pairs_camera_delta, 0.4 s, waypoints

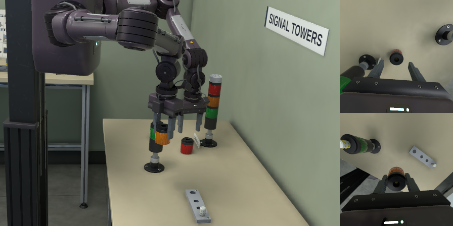R -21 62 1496, -8 94 34, 73 28 -62, 49. L 76 62 1828, -8 94 34, -90 8 -42, 68. Base. Camera 1538, 8 -94 -34

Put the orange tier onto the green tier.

R: position x=-9 y=-84 z=+80 rotation rx=+3.2 ry=-37.1 rz=-13.2 grip=-10 | L: position x=+0 y=+0 z=+0 rotation rx=-0.1 ry=+0.0 rz=+0.0 | base forward=+1 left=+1 turn_left=+0.0
